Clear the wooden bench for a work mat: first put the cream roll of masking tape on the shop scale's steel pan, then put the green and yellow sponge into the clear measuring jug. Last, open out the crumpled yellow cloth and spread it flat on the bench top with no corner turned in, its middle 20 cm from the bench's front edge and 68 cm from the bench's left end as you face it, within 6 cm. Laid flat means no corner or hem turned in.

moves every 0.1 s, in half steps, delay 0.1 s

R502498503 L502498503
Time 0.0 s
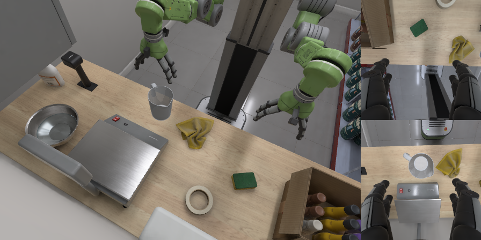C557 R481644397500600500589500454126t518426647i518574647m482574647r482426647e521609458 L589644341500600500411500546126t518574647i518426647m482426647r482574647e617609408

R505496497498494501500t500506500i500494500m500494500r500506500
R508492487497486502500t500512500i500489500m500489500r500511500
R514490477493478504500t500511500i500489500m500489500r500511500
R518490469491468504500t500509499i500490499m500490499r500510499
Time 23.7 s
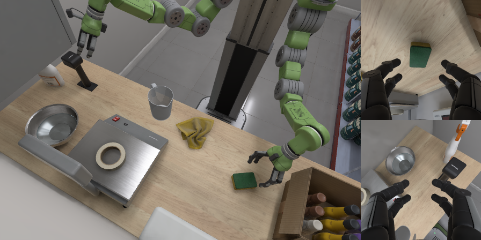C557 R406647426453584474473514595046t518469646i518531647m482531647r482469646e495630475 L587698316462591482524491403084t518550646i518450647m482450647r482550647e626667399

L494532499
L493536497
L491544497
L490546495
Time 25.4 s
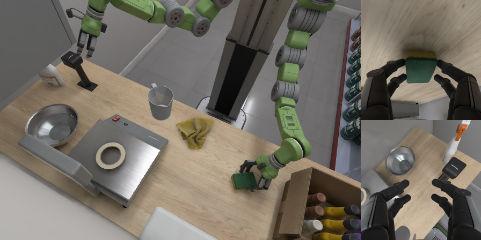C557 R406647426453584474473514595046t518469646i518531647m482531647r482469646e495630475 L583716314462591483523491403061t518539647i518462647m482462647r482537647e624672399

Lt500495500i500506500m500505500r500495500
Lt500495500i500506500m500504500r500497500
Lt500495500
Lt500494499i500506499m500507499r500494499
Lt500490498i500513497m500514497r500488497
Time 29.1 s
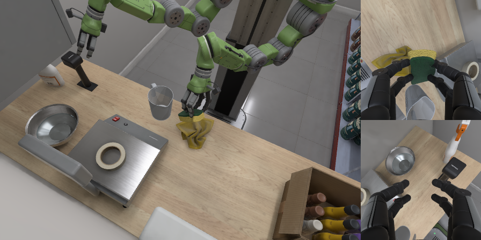C557 R406647426453584474473514595046t518469646i518531647m482531647r482469646e495631475 L518667370489590458419468450042t519529647i518471647m482476647r482523646e584650429

L421478573487536470500
L420484574489534472500
L423494569491532475500
L430504565491528479500
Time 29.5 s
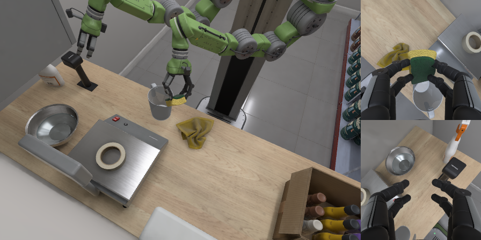C557 R406647426453584474473514595046t518469646i518531647m482531647r482469646e495631475 L501663386498587452404485477042t519529647i518471647m482476647r482523646e571637438

L442516554495522484500
L458524542498514489500
L474528526498508494500
L487526513499506498500
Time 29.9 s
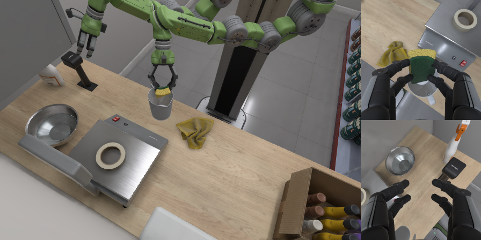C557 R406647426453584474473515595046t518469646i518531647m482531647r482469646e495631475 L488666398502585448400499494042t519529647i518471647m482476647r482523646e561629444

L497516507
R506496501 L502508503
hold
hold
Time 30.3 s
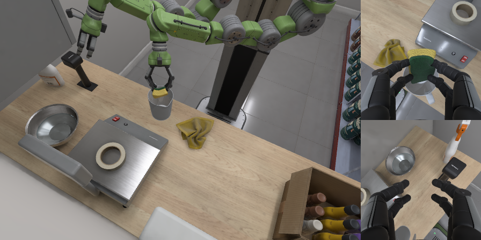C557 R406646426453584474473514595046t518469646i518531647m482531647r482469646e495630475 L485670399502585447400500496042t519529647i518471647m482476647r482523646e560630446

hold
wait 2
L507496500
hold
L507498500
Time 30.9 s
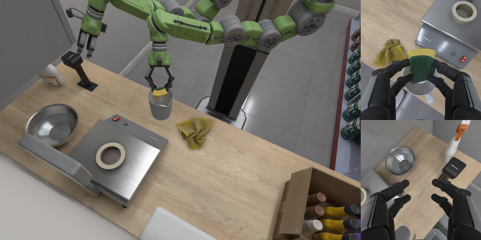C557 R406646426453585474473514595046t518469646i518531647m482531647r482469646e495630475 L485670399502585447400500496042t519529647i518471647m482476647r482523646e560630445

hold
hold
L504506502
L503516505
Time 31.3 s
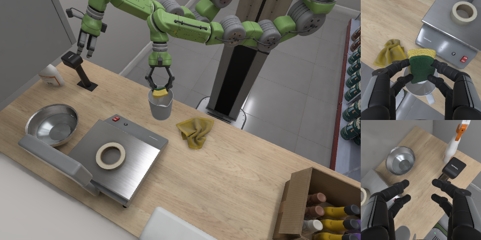C557 R406646426453585474473514595046t518469646i518531647m482531647r482469646e495630475 L485670399502585447400500496042t519529647i518471647m482476647r482523646e560630445

L503526505499500498500
L503532505
L503538505
L504542502
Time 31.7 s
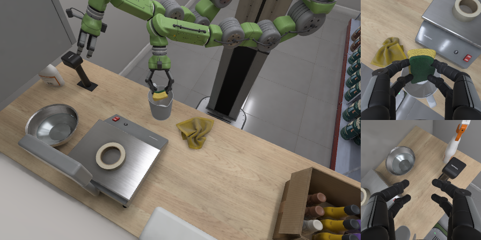C557 R406646426453585474473514595046t518469646i518531647m482531647r482469646e495630475 L485675400502585447400500496042t519529647i518471647m482476647r482523646e560633446

L506538501
L506530501
L506520501
L506514501
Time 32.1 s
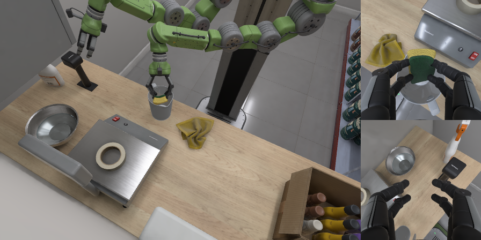C557 R406646426453585474473514595046t518469646i518531647m482531647r482469646e495630475 L485684400502585447400500496042t519529647i518471647m482476647r482523646e560638446

hold
hold
Lt500496500
hold
Lt500508500i500495500m500496500r500505501
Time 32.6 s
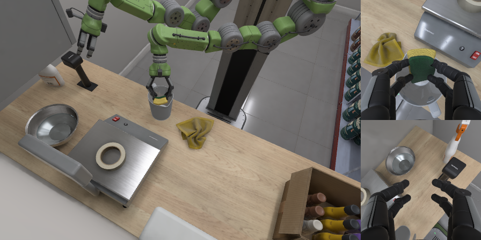C557 R406646426453585474473514595046t518469646i518531647m482531647r482469646e495630475 L485685400502585447400500496042t519529647i518471647m482476647r482523646e560639446

Lt500508500i500494500m500495500r500506501
L506500501t500508500i500494500m500495500r500506501
Lt500508499i500494500m500495500r500505500
Lt500507499i500494500m500495500r500505500
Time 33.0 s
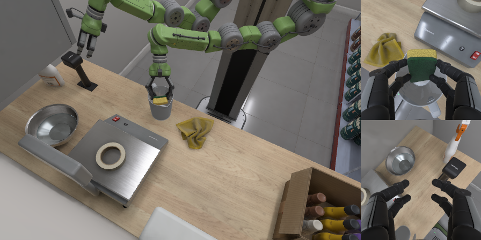C557 R406646426453584474473514595046t518469646i518531647m482531647r482469646e495630475 L485685400502585447400500496057t519538647i518465647m482471647r482528647e560639446

Li500494500m500495500r500505500
Li500495500m500495500r500505500
Li500496500m500495500r500505500
Lm500496500r500505500
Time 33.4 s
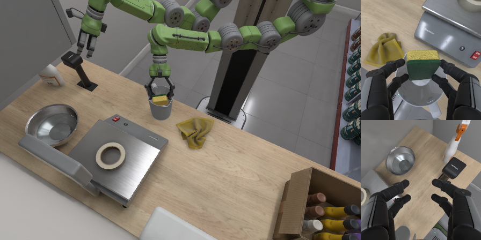C557 R406646426453585474473514595046t518469646i518531647m482531647r482469646e495630475 L485685400502585447400500496070t519544646i518458647m482465647r482533647e560639446

Lr500505500
hold
hold
hold
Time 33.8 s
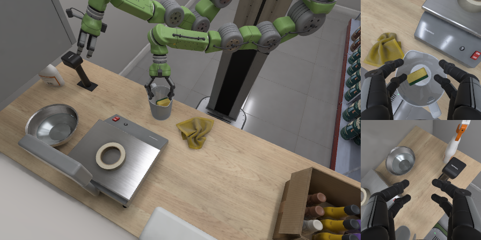C557 R406646426453585474473514595046t518469646i518531647m482531647r482469646e495630475 L485685400502585447400500496073t519545646i518456647m482461647r482539647e560639446

E507500
E529500
E561500
E588500
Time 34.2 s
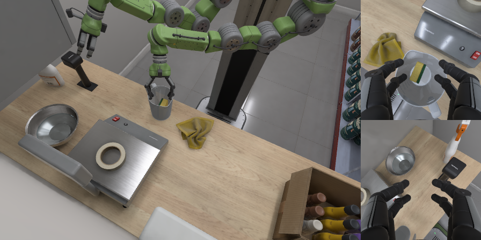C557 R406646426453585474473514595046t518469646i518531647m482531647r482469646e495630475 L485685400502585447400500496073t519545646i518456647m482461647r482539647e560639446

E598500
E586500
E557500
hold
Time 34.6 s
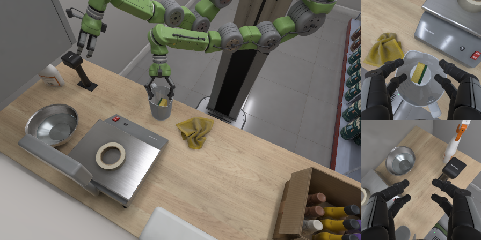C557 R406646426453585474473514595046t518469646i518531647m482531647r482469646e495630475 L485685400502585447400500496073t519545646i518456647m482461647r482539647e560639446

hold
hold
hold
hold
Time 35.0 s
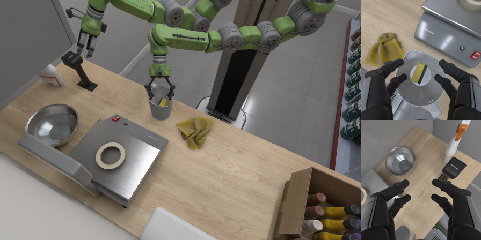C557 R406646426453585474473514595046t518469646i518531647m482531647r482469646e495630475 L485685400502585447400500496073t519545646i518456647m482461647r482539647e560639446

hold
L504488502t500497501i500502500m500503500r500497500
L504476502t500494501i500504500m500505500r500495500
L504464502t500495500
L508458501t500495500i500505500m500505500r500495500
L522452498502496502500t500495500i500505500m500505500r500495500
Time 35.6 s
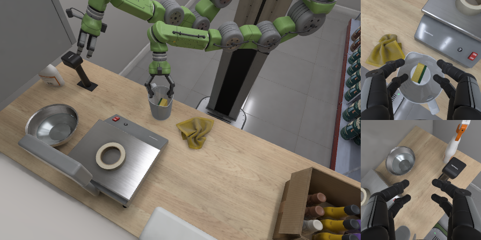C557 R406646426453585474473514595046t518469646i518531647m482531647r482469646e495630475 L485681400502585447400500496065t519540647i518459647m482465647r482536647e560637446

L542454495502492504500t500495500i500505500m500506500r500495500
L566464491504486506500t500495500i500505500m500506500r500494500
L587478486509476507500t500495500i500505500m500506500r500494500
R504498502500500500500 L603494483513464509500t500494500i500506500m500506500r500494500
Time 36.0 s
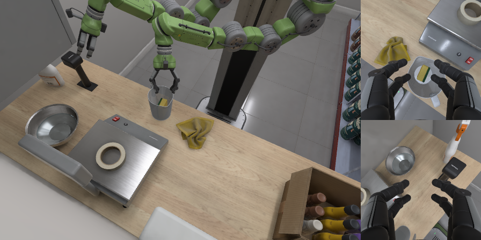C557 R406647426453585474473515595046t518469646i518531647m482531647r482469646e495630475 L490673399502585448400498493055t519535647i518464647m482470647r482531647e565637445

L609510482517454511500t500494500i500506500m500506500r500494500
L609522482517446511500t500494500i500506500m500506500r500494500
Re498502498 L607530480517442509500t500494500i500506500m500506500r500494500e559510478
L605538480517440507500t500494500i500506500m500506500r500494500
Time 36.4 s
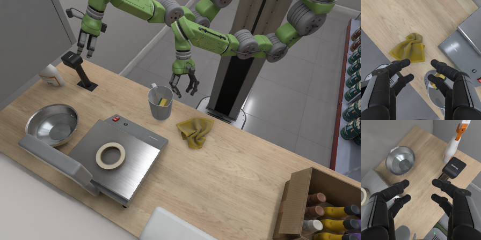C557 R406647426454585474473515595046t518469646i518531647m482531647r482469646e495630475 L514674395508591460408491461040t519527647i518471647m482478647r482523647e578644441

L603544483516440505500t500494500i500506500m500506500r500494500
L599554483514440503500t500494500i500506500m500506500r500494500
R504496500 L595558483512442501500t500494500i500506500m500506500r500494500
L583564486512450499500t500494500i500506500m500506500r500494500
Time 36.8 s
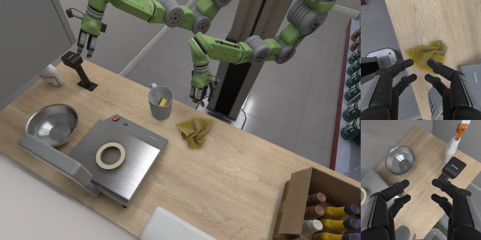C557 R406647426454585474473515595046t518469646i518531647m482531647r482469646e495631475 L535683391517596476433493426025t519519647i518478647m482485647r482516647e591647437

L569564489508460497500t500494500i500506500m500506500r500494500
L552558492506472498500t500494500i500506500m500506500r500494500
L538550495504480498500t500494499i500506499m500506499r500494499
L524536496502488500500t500494499i500506499r500495499
